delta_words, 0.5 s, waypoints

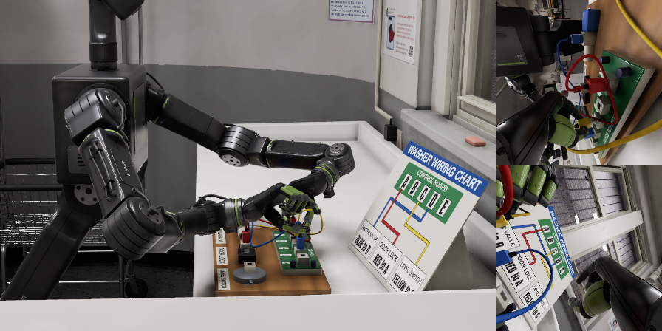R 131 474 1593, 86 36 -37, 49 -79 36, 17, tips 15 24 125, 16 69 126, 6 44 74, -10 40 66, -22 39 60. L 118 540 1759, -3 61 -79, 100 3 -1, 3, tips 16 -34 125, 16 -60 125, 7 -45 63, -10 -43 56, -22 -42 51. Base. Camera 1478, 0 22 98, 100 0 0

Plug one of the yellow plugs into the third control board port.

R right 0t500500500i500501500m500500500r500500500l500500500 L right 1 down 5 away 1 close 3t500488496i502511496m500500500r500500500l501500500 B500500500
